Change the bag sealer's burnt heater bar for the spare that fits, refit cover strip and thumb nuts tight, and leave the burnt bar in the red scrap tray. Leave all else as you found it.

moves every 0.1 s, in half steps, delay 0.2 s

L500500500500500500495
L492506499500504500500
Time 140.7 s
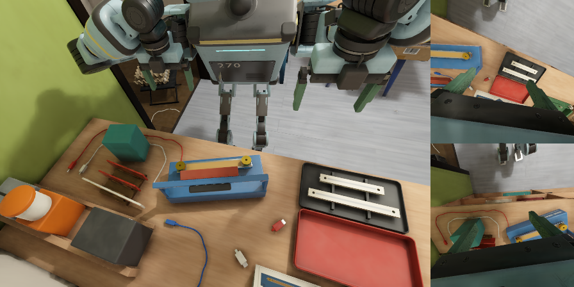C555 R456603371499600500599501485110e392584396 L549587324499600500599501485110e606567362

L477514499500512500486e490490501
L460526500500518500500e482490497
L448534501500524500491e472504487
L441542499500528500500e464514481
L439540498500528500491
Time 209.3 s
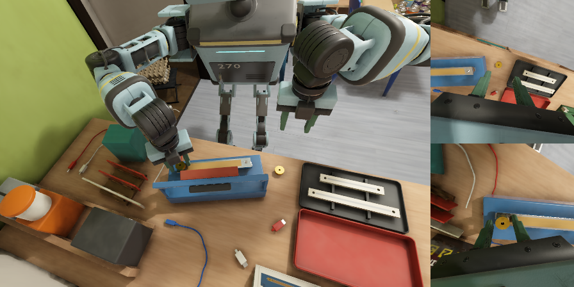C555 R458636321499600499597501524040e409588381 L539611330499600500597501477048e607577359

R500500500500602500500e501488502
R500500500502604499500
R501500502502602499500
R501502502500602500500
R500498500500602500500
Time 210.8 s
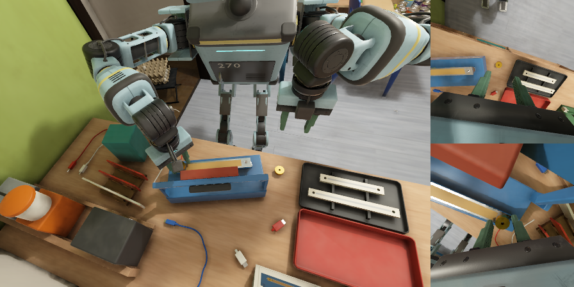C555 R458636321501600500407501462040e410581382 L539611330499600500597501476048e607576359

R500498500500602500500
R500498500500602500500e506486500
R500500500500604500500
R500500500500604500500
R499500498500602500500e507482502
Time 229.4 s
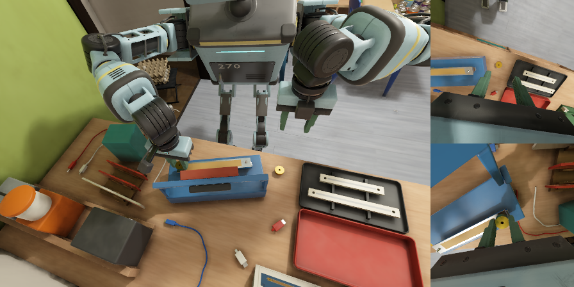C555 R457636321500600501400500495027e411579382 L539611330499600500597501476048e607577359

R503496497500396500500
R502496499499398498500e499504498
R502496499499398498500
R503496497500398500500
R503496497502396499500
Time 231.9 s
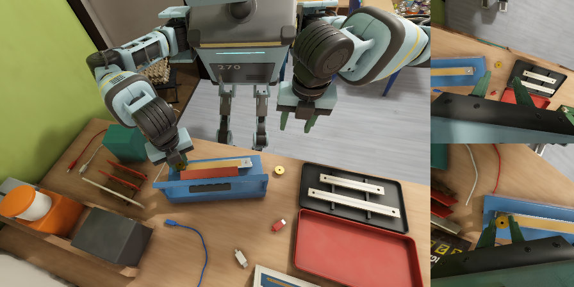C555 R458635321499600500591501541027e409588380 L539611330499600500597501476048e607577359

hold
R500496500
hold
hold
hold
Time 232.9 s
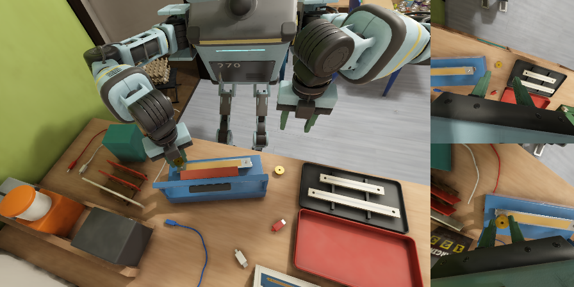C555 R459630323499600500591501541027e409585381 L539612330499600500597501476048e607576359

R523508560
R524518554
R522528550
R521540545
R517548538e490516504
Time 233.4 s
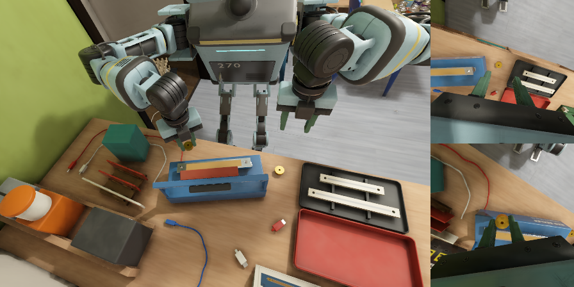C555 R465635340499600499591501541027e403586385 L539611330499600500597501477048e608576359

R513556526e491518502
R506560513
R502556506
R500546503
R498534501
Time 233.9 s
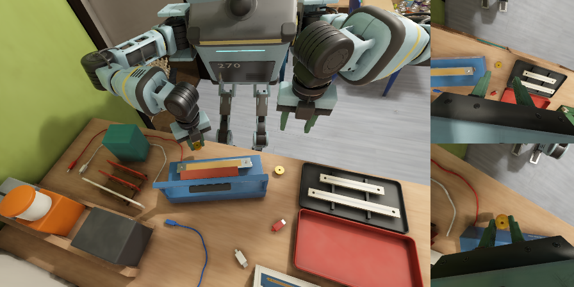C555 R468649345499600500591501541027e402592385 L539611330499600500597501477048e607576359

R499524498
R499516498
R500512500
R500508500
R500506500
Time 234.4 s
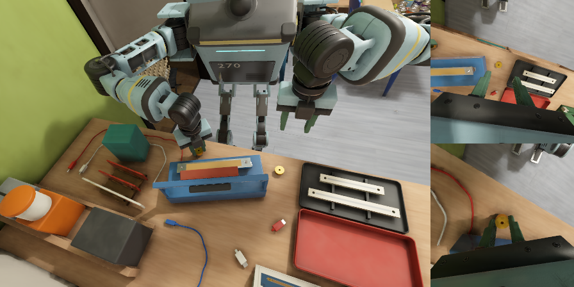C555 R468656345499600500591501541027e401596384 L539611330499600500597501477048e607576359

hold
hold
hold
R502500499500500500519
hold
R500500500
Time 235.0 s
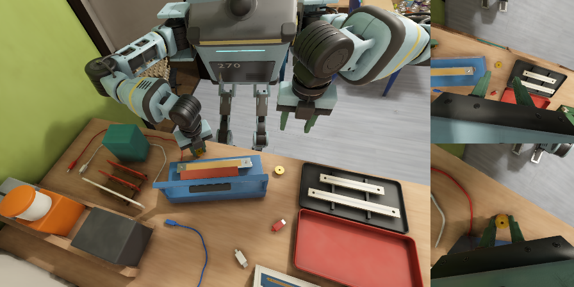C555 R468657345499600500591501541038e401596384 L539611330499600500597501476048e607576359

hold
hold
hold
R500486500500502500500
R499468498500506500500
R500450497500512500500
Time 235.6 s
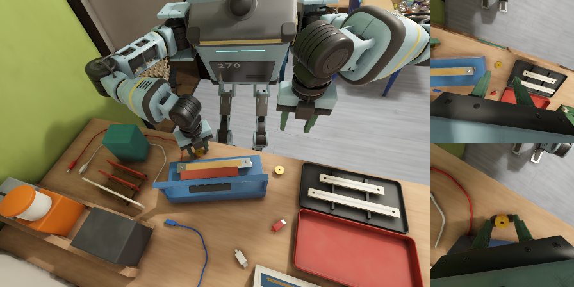C555 R468654345499600500592501540046e401596384 L539611330499600500597501477048e607576359

R500442497500520500500e503466503 Le500500500
R503444497500528500500e507462502
R505454496500534500500
R508464493500536500500
R511470491500536500500
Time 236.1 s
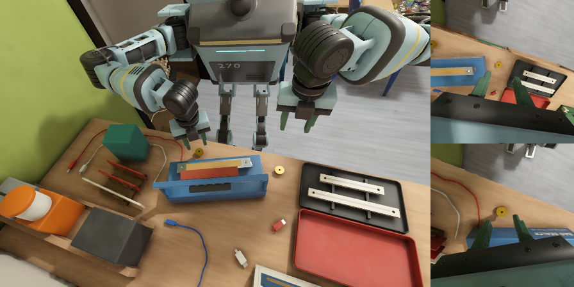C555 R468640344499600499599501516046e402588385 L539611330499600500597501477048e607577359

R512474489500536500500
R511476488500538500500
R511482488500538500500
R511484488500536500500
R509488486500536500500
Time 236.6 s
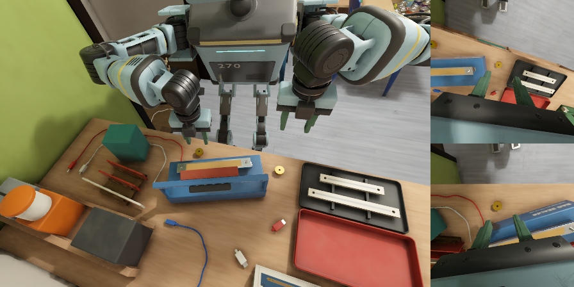C555 R471635341499600500599501484046e406584383 L539611330499600500597501477048e607577359

R509490486500536500500
R512494489500536500500
R514496488500536500500e514486495
R514498488500536500500
R512498487500538500500
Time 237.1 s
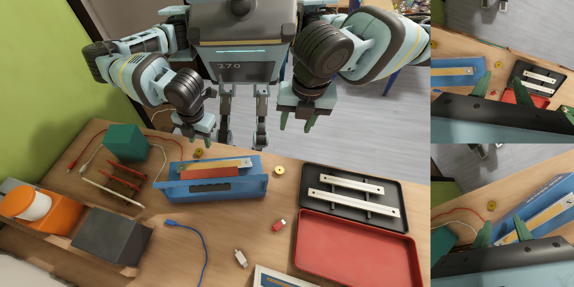C555 R474632338499600501587501451046e411581381 L539611330499600500597501476048e607576359

R512498487500538500500
R514496485499536498500
R514498485499536498500
R514500485500536500500
R515498484500536500500
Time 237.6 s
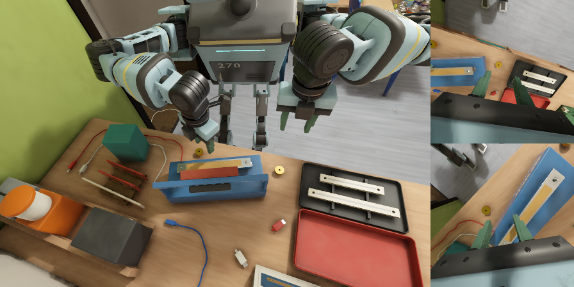C555 R478631334500600501564501423046e415580379 L539611330499600500597501476048e607576359

R514498482500536500500
R511498482500536500500
R510500481500536500500
R513502478500536500500
R511504477500536500500e523494493
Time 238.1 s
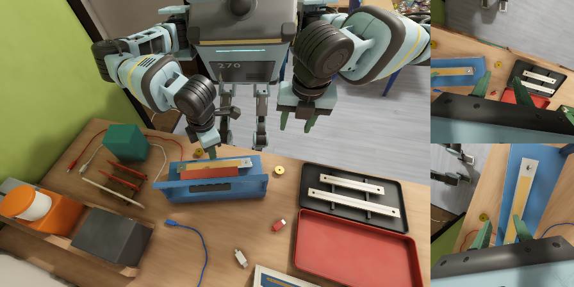C555 R481631329500600501534501406046e421579377 L539611330499600500597501477048e607576359

R510510475498532501500
R506514473498528501500
R504516478500520500500
R502512485499514498500
R502506493
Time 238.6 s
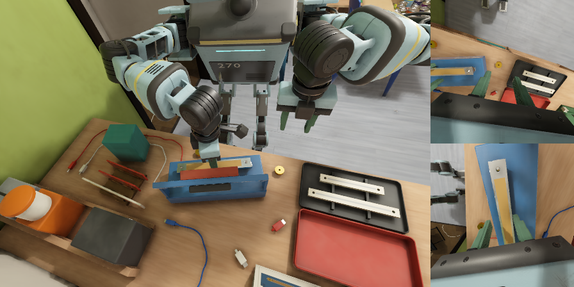C555 R483634322500600501506501400046e427580374 L539611330499600500597501477048e607576359

R500502497500502500500
hold
hold
R500504500
R501510502
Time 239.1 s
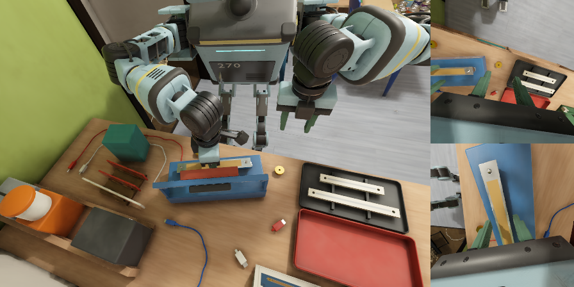C555 R484635321500600501503501400046e427580374 L539611330499600500597501476048e607576359

R501516502
R500520500
R500518500
R500516500500500500497
R500512500500500500497
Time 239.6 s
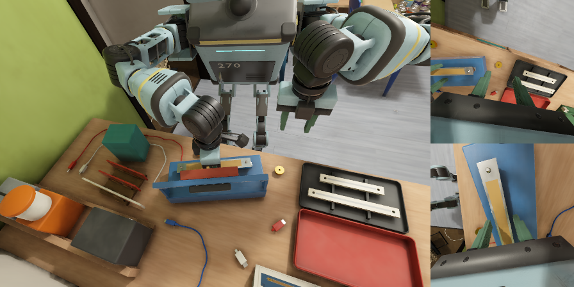C555 R484639321500600501503501400046e427582373 L539611330499600500597501477048e607576359

R501508502
hold
hold
R500500500500500500477
hold
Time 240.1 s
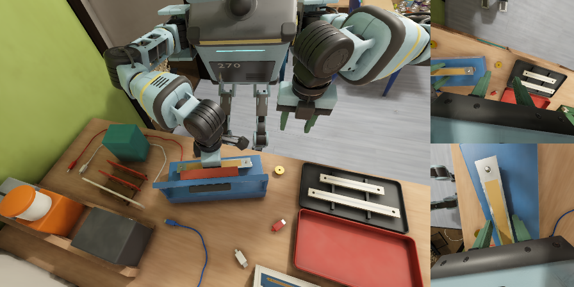C555 R484641322500600501503501400043e427583373 L539611330499600500597501477048e607576359

hold
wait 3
R500496500
R500492500
R500488500
R500488500
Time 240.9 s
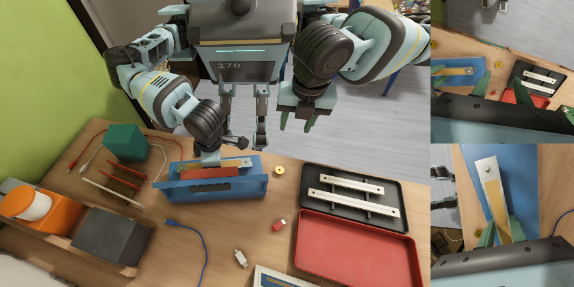C555 R484640322500600501503501400031e427583373 L539611330499600500597501477048e607576359

R500490500
R500490500
R500490500
R500490500
hold
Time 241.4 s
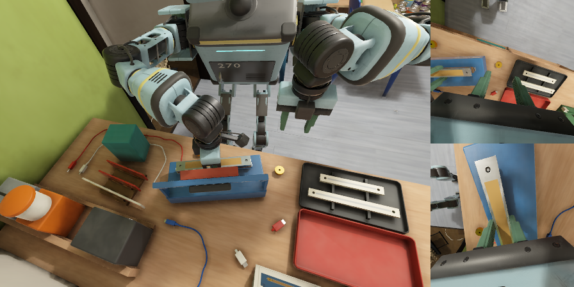C555 R484637322500600501503501400031e427582374 L539611330499600500597501477048e607576359

hold
hold
R498486510500498500500 L500500500500492500500
R496470522500494500500 L500500500500482500500
R491456535500490500500 L497500500500474500500
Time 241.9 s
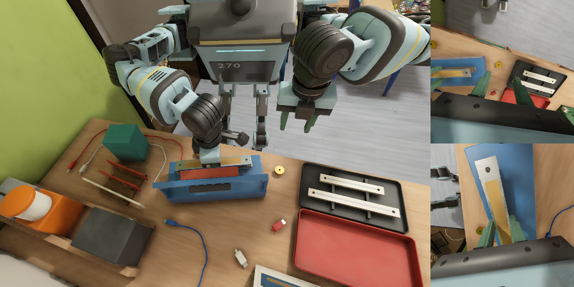C555 R484634323500600501504501400031e427581374 L539612330499600500598501481048e607576359

R485452543500484500500 L494502500500468500500
R467458545500476500500e456472528 L489504499499464498500
R450468544500470500500 L486502499499464498500
R441478539500466500500 L483502499500464500500
R440484534503466500500 L480504499500464500500
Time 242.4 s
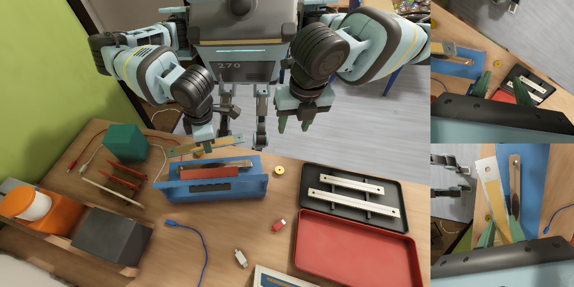C555 R477624333500600500522500403031e416574381 L537612330500600499600500509048e606575359

R439488530503466500500 L480504499500464500500
R440490529500464500500 L480504499500464500497e486490499
R443490529500464500500 L477506499500464500500e483488499
R446490526501466502500 L477506499498464501500
R453492525501466502500 L475506498498464501500
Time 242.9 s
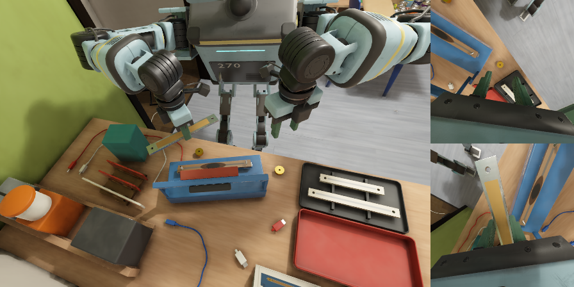C555 R459621343500600500557500417031e400576390 L531613330500600500589500546045e601573358

R459496523500464500500 L475504498500466500500
R460496522500464500500 L466506498500466500500
R463498522500466500500e473502529 L457510500500464500500
R466498522500466500500 L450512501500464500500
R468496521501466502500 L446512499500464500497
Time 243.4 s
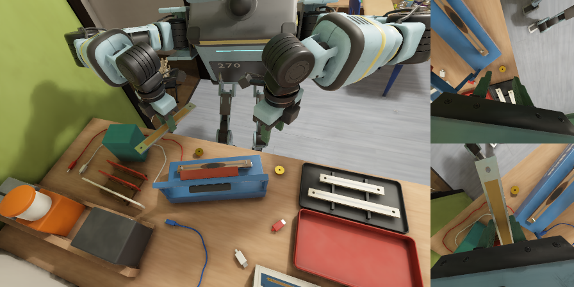C555 R448620349500600500581500441031e391578399 L521616330500600499568500573045e594572356

R469496519501466502500 L441514499500466500497
R471496518500466500500 L435516499500468500500e444496496
R473498518500464500500 L436516497498468501500e442496498
R478500517500466500500 L439516498498468501500e446500499
R482500513500470500500 L442520498500470500500e443506499
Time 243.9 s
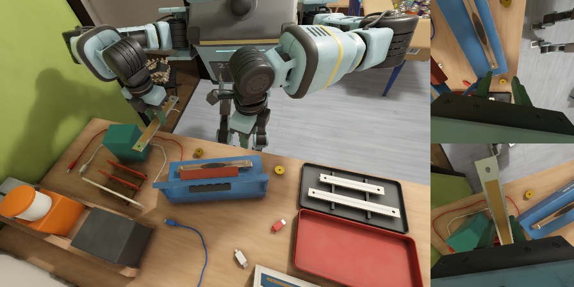C555 R440619355499600500596501471031e385581405 L504619329500600499541500591042e578571354

R485498510500474500500 L441522496500470500500e439508500
R490498506500480500500 L441526493498470501500e442514501
R494500505500488500500 L445530489498470501500e443516502
R497500503501494502500 L453538483500472500500e447520504
L459542480500476500500
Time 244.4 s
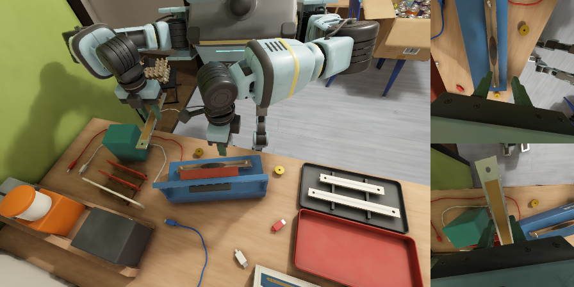C555 R437619357499600500599501489031e382583409 L490626328501600500516500599042e562574355

L472542480498480501500
L481538482498486501500
L488530486498492501500
L492522491500494500500
L495510494
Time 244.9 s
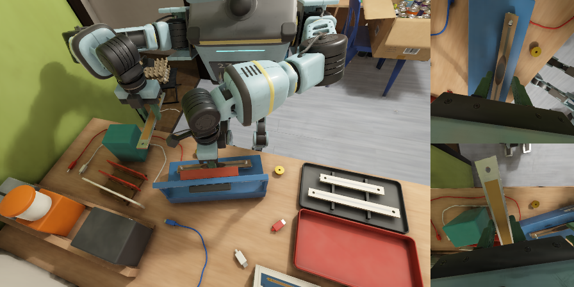C555 R437619357499600500600501490031e382582408 L482636323500600500499500600042e552581355

hold
hold
hold
L500506500
L500512500
L500514500
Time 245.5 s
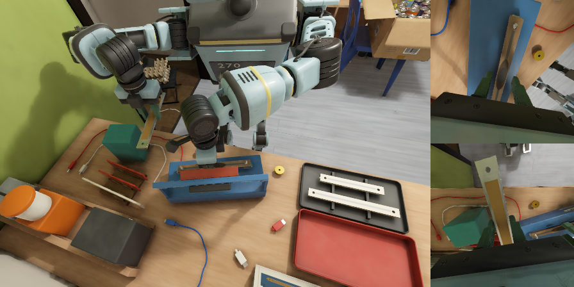C555 R437619357499600500600501490031e382582408 L482638322501600500497500600042e551582355

L500512500500500500497
L498512501
L497512500
hold
hold
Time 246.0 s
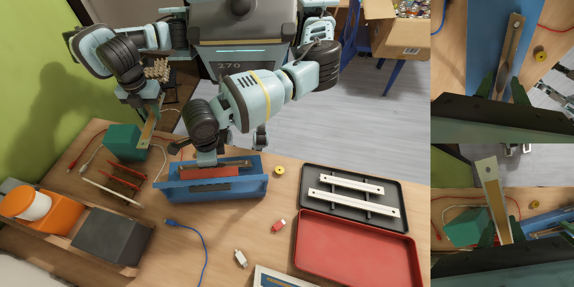C555 R437619357499600500600501490031e382582408 L481641322500600500497500600039e551584354

L500500500500500500473
hold
hold
hold
hold
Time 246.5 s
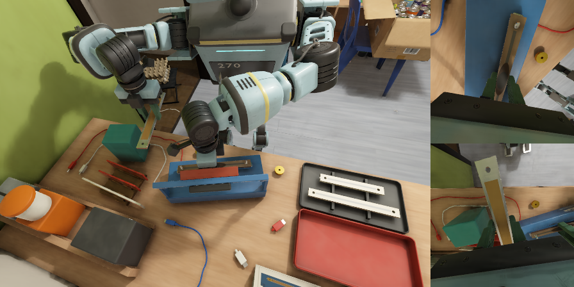C555 R437619357499600500600501490031e382582408 L481642322501600500497500600023e551584354

hold
L500494500
L500488500
L500484500
L500486500
L500486500
L499484498
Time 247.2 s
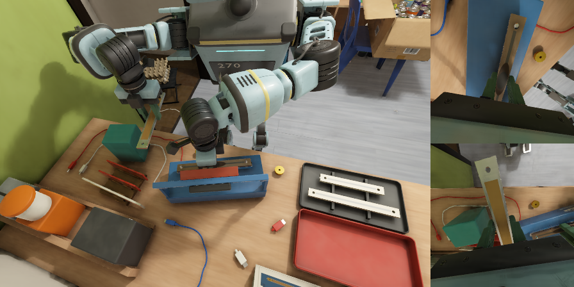C555 R437619357499600500600501490031e382582408 L481639322501600500497500600023e551582355

L497484500
L498486501
L501488502
L501488502
L500492500
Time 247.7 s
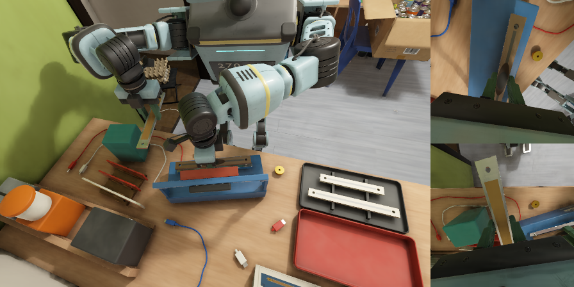C555 R437619357499600500600501490031e382582408 L481635322501600500497500600023e550581355

hold
hold
hold
L520490504
L539482508
L560476508
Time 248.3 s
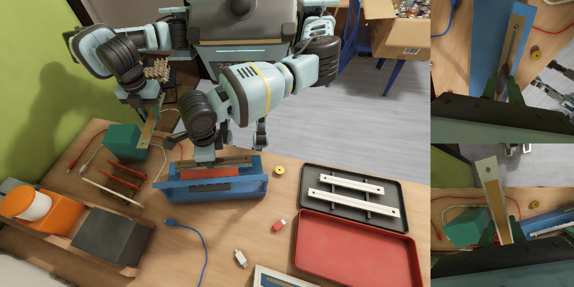C555 R436619357499600500600501490031e382582408 L482634323501600500498500600023e552580355

L573478507
L582484500500502500500
L588494491500504500500e585488497
L589498489502506499500e581492501
L586498488502506499500e578498503
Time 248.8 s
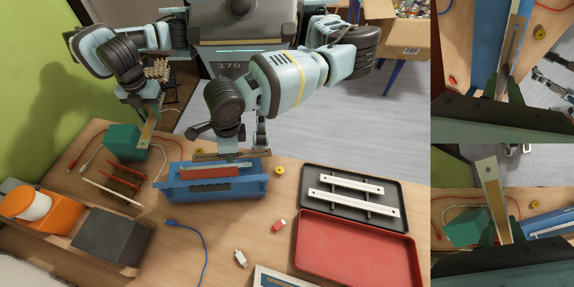C555 R437619357499600500600501490031e382582408 L500629323500600499499501600023e574575353

L587500487502506499500e578504506
L590502487500508500500e577506509
L589502486500510500500e573504513
L586500486500510500500
L584502487502510499500
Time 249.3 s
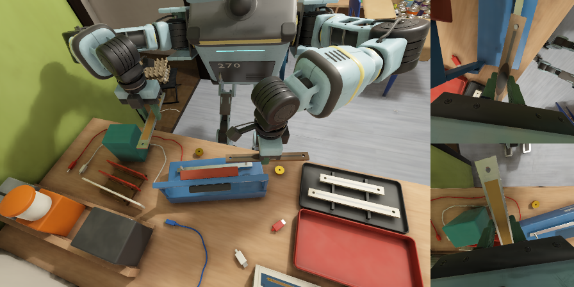C555 R437619357499600500600501490031e382582408 L525630320500600499505501600023e596575355

L585504484502510499500
L582508475499510498500
L579510465497510500500
L574512456496512501500e535512512
L568512448496512501500e526508512
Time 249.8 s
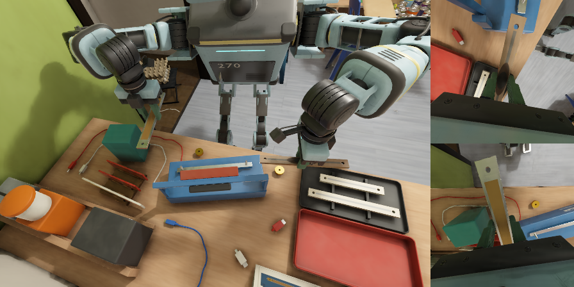C555 R437619357499600500600501490031e382582408 L550631313500600499516501599023e612579360

L563514442494510500500
L555518435493510501500
L546520428491510502500
L533522423491508502500
L519524419490506501500
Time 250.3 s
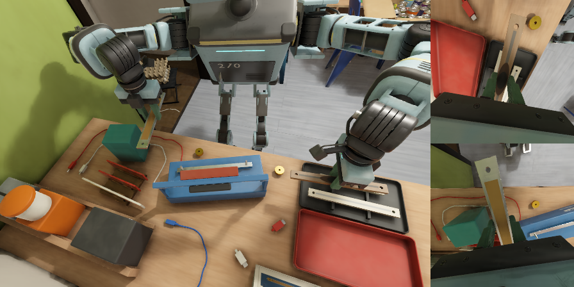C555 R437619357499600500600501490031e382582408 L567636296498600493527507596023e615584360

L508526415489506502500
R500500500 L502530418490504504500
L500538425491502502500
L495546443
L492550464
